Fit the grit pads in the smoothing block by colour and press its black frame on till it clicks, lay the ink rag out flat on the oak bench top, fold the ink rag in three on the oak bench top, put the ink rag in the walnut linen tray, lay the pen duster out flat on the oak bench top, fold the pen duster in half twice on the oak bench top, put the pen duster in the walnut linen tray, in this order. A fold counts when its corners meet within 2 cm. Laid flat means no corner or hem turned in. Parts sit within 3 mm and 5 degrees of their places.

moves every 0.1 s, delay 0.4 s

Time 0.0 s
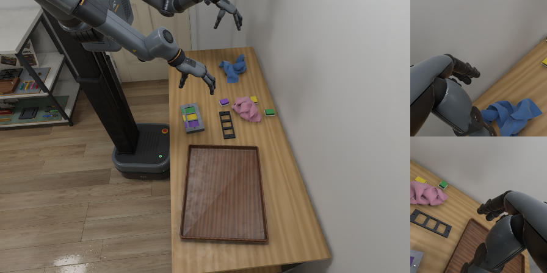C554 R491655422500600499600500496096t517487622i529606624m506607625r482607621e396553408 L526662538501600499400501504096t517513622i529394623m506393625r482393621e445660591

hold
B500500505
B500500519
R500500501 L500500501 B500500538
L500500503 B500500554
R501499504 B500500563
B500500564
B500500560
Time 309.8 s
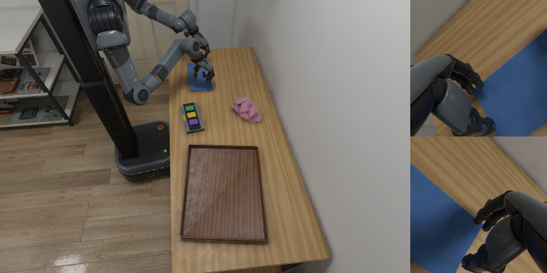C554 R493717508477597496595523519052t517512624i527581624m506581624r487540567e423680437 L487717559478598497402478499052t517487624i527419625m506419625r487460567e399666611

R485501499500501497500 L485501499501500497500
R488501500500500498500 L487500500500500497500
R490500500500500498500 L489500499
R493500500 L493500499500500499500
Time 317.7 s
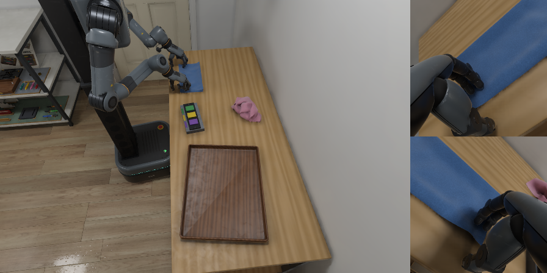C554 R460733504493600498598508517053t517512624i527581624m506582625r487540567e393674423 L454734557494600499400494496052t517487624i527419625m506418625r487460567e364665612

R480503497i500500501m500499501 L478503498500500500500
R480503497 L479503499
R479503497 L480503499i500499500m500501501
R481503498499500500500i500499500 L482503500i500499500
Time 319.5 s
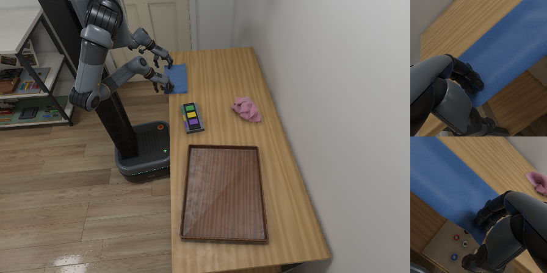C554 R438734501496600499598505517052t517512624i527581625m506580624r487540567e380665417 L432734555497600500400497496052t517487624i527419625m506419625r487460567e347656611

R498498501501500487500m500501500 L498498499501500487500
R497498501501500484500 L498499499501500484500m500499500
R497500501502500483500 L498500498502500483500
R498503501502499483500 L498503498502500483500
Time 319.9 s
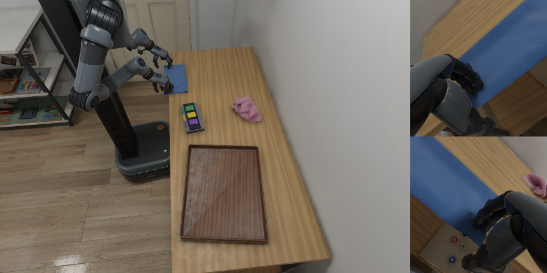C554 R438734501500600499598500517051t517512624i527580624m506580625r487540567e380664417 L432734555501600500400501496052t517487624i527419625m506420625r487460567e345655611

R499505501502499483500 L499505499502501483500
R499506500502500483500 L500506499501501483500
R499507501502500483500 L500507500501501482500
R500507501502499483500 L500507499501501482500
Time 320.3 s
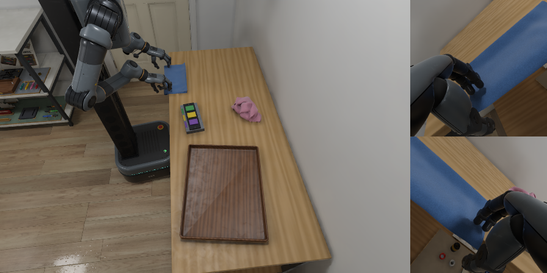C554 R438733502522598501596478517052t517512624i527581625m506581625r487540567e378663415 L432734554523597503403523496052t517487624i527419625m506419625r487460567e338654607

R501506501502499483500 L501507498501500483500
R501506501502500483500 L502506498502500483500
R501506501501500483500 L502506499502501483500
R501505501501500486500 L501505500501501486500
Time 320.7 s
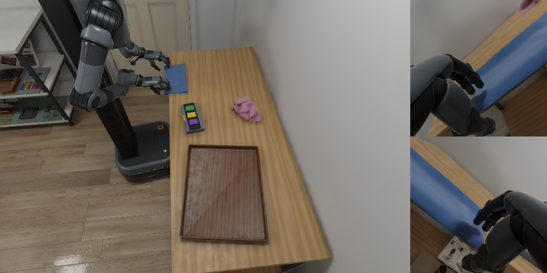C554 R438735502546589504587454517052t517512624i527581625m506581625r487540567e382665416 L432736554547588506412547498052t517487624i527419625m506419625r487460567e339655606

R501504501501500489500 L501504500501500489500
R500503501501500493500 L501502499501500492500
R500502500500499496500 L501502499
R503501500 L503501500500500499500
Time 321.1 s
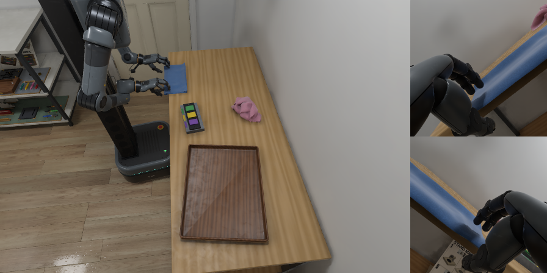C554 R439737502567573507572432515052t517512624i527581625m506581625r487540567e386670420 L434738554568573508427568501052t517487624i527419625m506419625r487460567e344661604

R508500501500500499500 L507500501
R511500501 L511499501
R512499501 L513499501500500500500
R512497501 L512498501
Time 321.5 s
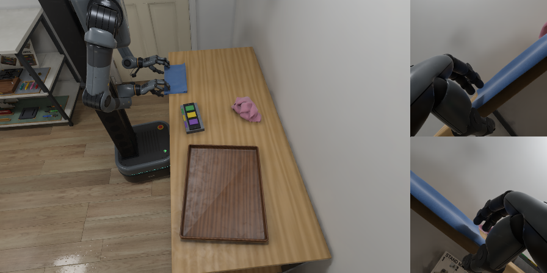C554 R440738503576565508563424515052t517512624i527581625m506581625r487540567e388673424 L435739554577564508436577502052t517487624i527419625m506419625r487460567e347664602

R510496501 L509496501
R506494501 L506493501
R503492500 L504491501
R501490500 L502491500
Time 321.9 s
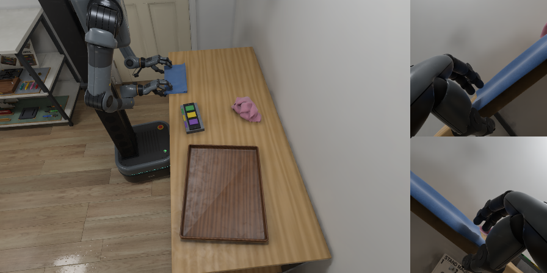C554 R444737503577564508562423515052t517512624i527581625m506581625r487540567e390673424 L439738554577563508436577502052t517487624i527419625m506419625r487460567e349665602

R501490500 L500490500
R500491500 L500491500
R500493500 L500493500
R500496500 L500496500
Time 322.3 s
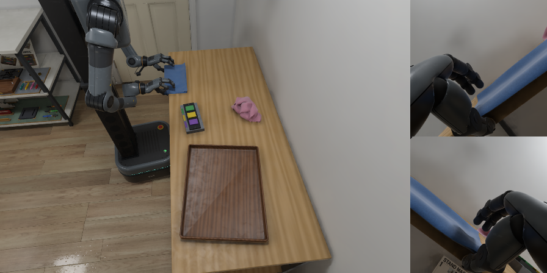C554 R447735504576564508563423515052t517512624i527581625m506581625r487540567e391673423 L442736554577563508436577501052t517487624i527419625m506419625r487460567e349665603

hold
hold
hold
R499501500t500505500i500495500m500495500 L499501500t500495500i500505500m500505500
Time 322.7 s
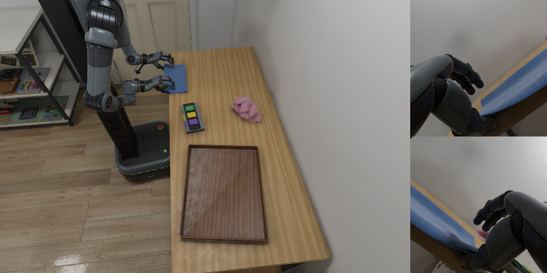C554 R447731504576564508563424515052t517512624i527581625m506581625r487540567e390672421 L442732554577563508436577502052t517487624i527419625m506419625r487460567e348663605

R498502500 L498501500
R498502500i500495500m500495500 L497502500t500495500i500505500m500505500
R498502500t500505500i499494500m500494500 L496502499t500496500i500505500m500505500
R498502500i499494500m500494500 L497502499t500496500i500505500m500505500
R499502500t500505500i499494500m500494500 L498502500t500496500i500505500m500505500
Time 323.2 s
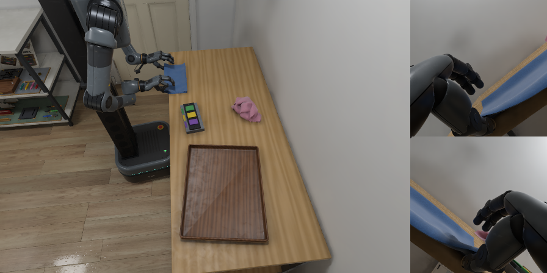C554 R447731504576564508563423515051t517513624i527580625m506580625r487540567e390672421 L442732554577563508436577502050t517487624i527420625m506420625r487460567e348663605

R499502500t500505500i499494500m500494500 L498502500t500496500i500505500m500505500
R499502500t500505500i499494500m500494500 Lt500496500i500505500m500505500
Rt500506500i499494500m500494500 Lt500496500i500505500m500505500
Rt500506500i499494500m500494500 Lt500495500i500505500m500505500
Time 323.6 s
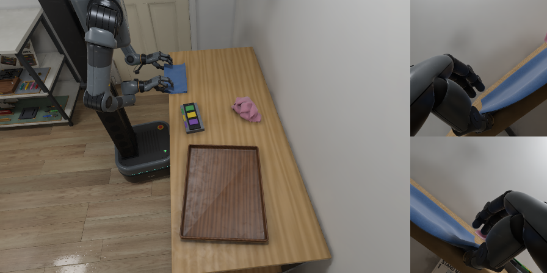C554 R446732504576564508562423515037t517519624i526572625m506572625r487540567e390672421 L440733554577563508436577502038t517481624i526427625m506427625r487460567e348663605

Rt500506500i499493500m500494500 Lt500495500i500505500m500505500
Rt500506500i499493500m500494500 Lt500495500i500505500m500505500
Rt500506499i499493499m500494499 Lt500495500i499505500m500505500
Rt500502499i499493499m500494499 Lt500495500i499505500m500505500
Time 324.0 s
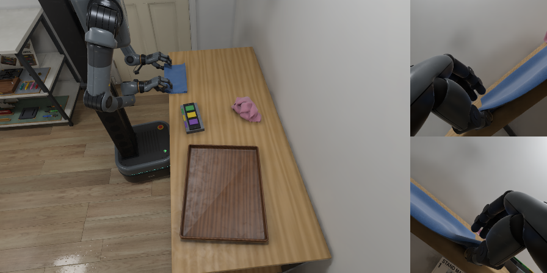C554 R446733504576564508563423515024t517525624i525565625m506565625r487540567e390672422 L440733554577563508436577502027t517476624i525433625m506433625r487460567e347663604

Ri499494500m500494500 Lt500495500i499506500m500505500
Ri500495500 L500500500t500495500i499506500m500505500
Ri500494499m500495500 Lt500495500i499506500m500505500
Rt500501500i500498499m500499499 Lt500495500i499506500m500506500
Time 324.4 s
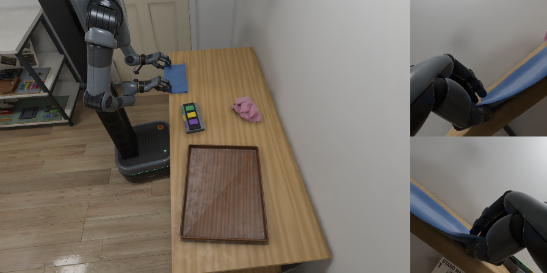C554 R445733504576564508563423515010t517530624i524557625m506557625r487540567e390672422 L440733554577563508436577502015t517470624i525439625m506439625r487460567e347663604

Rt501513497i499493498m500495497r500500498 Lt500494500i499507499m500506500
Rt503525492i499488495m500490494r500500497 Lt500492499m500507499
Rt504532487i499485493m500486492 Lt500489496i499507497m500505497
Ri499484492r500500497 Lt502476491i499514495m500512493r500500498
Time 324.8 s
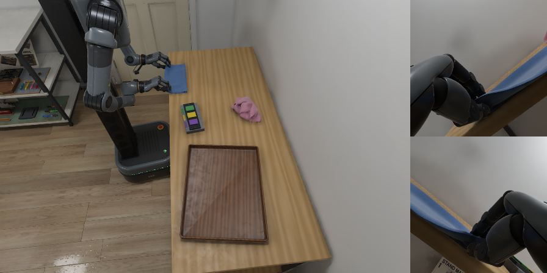C554 R446732504576564508563423515003t517531623i524550625m506551625r487540567e390672422 L440733554577563508436577502003t517465624i524445625m506445625r487460567e347663604

R500500500t504531487i499483492m500486493r500500497 Lt504465485i498519492m500517490r500500497
Rr500500497 Lt504462483i498520491m500517490
Rm500486492r500500497 Lr500500497
Rt504531486r500500497 Lr500500497
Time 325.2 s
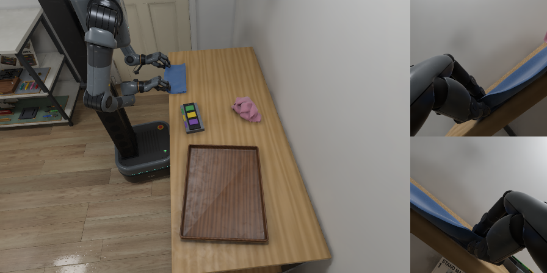C554 R446732504576564508563423515000t517534623i524549624m506549623r487540564e390672422 L440733554577563508436577502001t517466625i524448625m506448626r487460567e347663604

Rm500486491 Lr500500497
Rr500501498 Lr500500497
Lr500500497
Rr500501499
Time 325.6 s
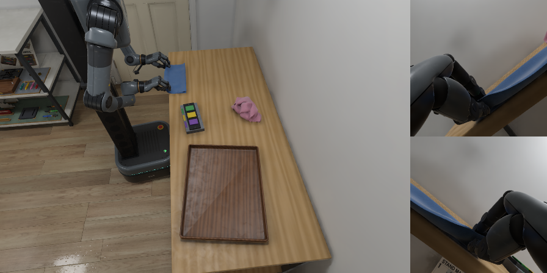C554 R446732504577564508562423515000t517535623i524549625m506548624r487540561e390672422 L440733554577563508436577502000t517465625i524448625m506450625r487460563e347663604

Rr500501499 Lr500499498
Rr500501499
R501499500500500501500r500501499 Lr500499499
R501498500 L501499500r500499499
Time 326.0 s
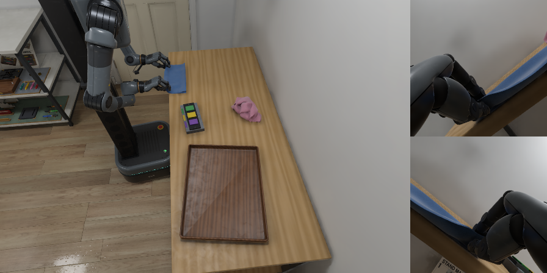C554 R446732504576564508563423515000t517535623i524550625m506548624r487541558e390672422 L440733554577563508436577502000t517465625i524448625m506450625r487460559e347663604

R502496499500500501500 L502497500500500501500r500499499
R501499500500500500500 L500501500500500500500r500499499
R500500500 L499502500
Lr500499500
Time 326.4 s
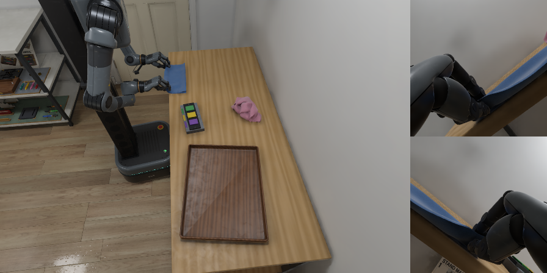C554 R446732504576564508563424515000t517535623i524550625m506548624r486542557e390672421 L440733554577563508436577502000t517465625i524448625m506450625r487459557e347663604

hold
hold
R500498500 L500498500
R501495500500500501500 L501495500500500501500
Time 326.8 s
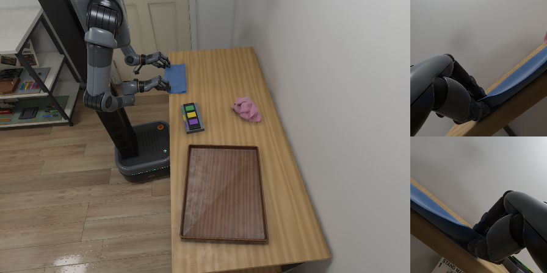C554 R446732504576564508563424515000t517535623i524550625m506548624r486542556e390672421 L440733554577563508436577502000t516465625i524448625m506450625r486458556e348663604

R503489501500500503500 L504489500500500503500
R505483501500500505500 L507484501499499505500
R509479501500501506500 L511480501499499506500
R514478501500501506500 L515478501499500506500
R519479501500500506500 L519479502499500506500
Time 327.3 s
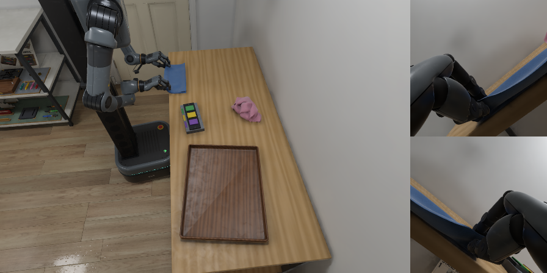C554 R446731504575565508564425515000t517535623i524549625m506548624r486542556e390671421 L440732554576564508435576502000t516465625i524448625m506450625r486457556e347663605

R521481502500500506500 L520481503499499506500
R521481502500501506500 L522481503499499506500
R521481502500501506500 L522482502499499506500
R500500500500500500500 L500500500500500500500
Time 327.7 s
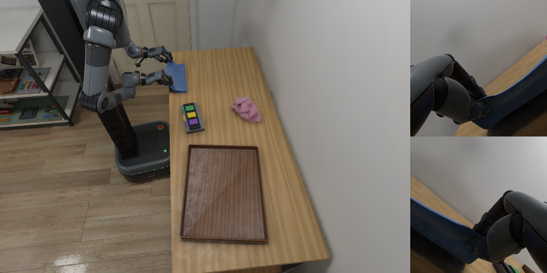C554 R451722504569572507571431514000t517535623i524549625m506548624r486542556e388669417 L445723555570571507429570500000t516465625i524449625m506450625r486457556e345659607

hold
hold
hold
hold
